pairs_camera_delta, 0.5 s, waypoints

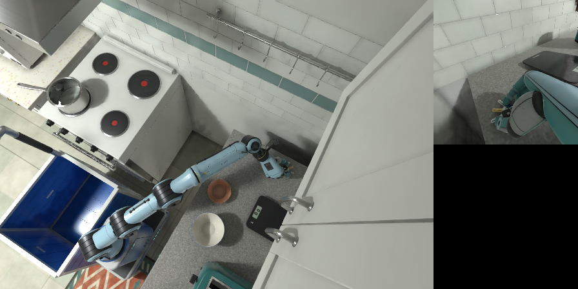R 355 121 1276, 69 7 72, 23 93 -30, 16, tips 19 31 148, 18 79 149, 8 52 84, -12 48 75, -25 47 68. Camera 2174, 0 -31 -95

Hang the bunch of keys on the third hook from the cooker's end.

position x=-21 y=-2 z=+1 rotation rx=-1.6 ry=-6.7 rz=-7.1 grip=-3 thumb thumb_x=+0 thumb_y=+2 thumb_z=+0 index index_x=+1 index_y=-2 index_z=+0 middle middle_x=+0 middle_y=+0 middle_z=-3 ring ring_x=+0 ring_y=+1 ring_z=-3 little little_x=+0 little_y=+1 little_z=-2
